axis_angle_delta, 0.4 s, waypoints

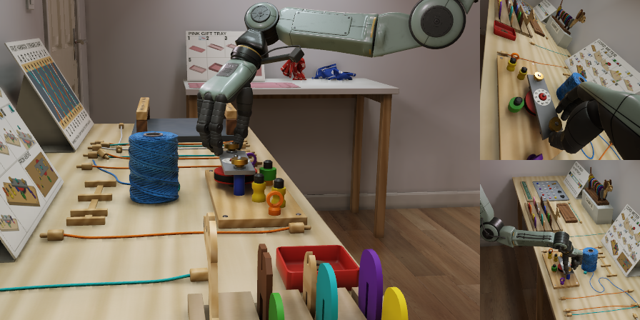R 632 -9 83, 1 -1 -100, 61 79 0, 40, tips 19 29 149, 29 93 151, 8 84 150, -13 48 79. Camera 514 1229 318, 7 -97 -21, -100 -8 1

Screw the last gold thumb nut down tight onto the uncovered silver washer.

position: -0.7 0.0 -0.1; rotation: 0.01 0.03 1.00 37.3; gripper: 2.5; thumb: 0.0 0.0 0.0; index: 0.2 -1.7 -0.3; middle: 0.0 0.0 0.0; ring: 0.0 0.0 -0.1
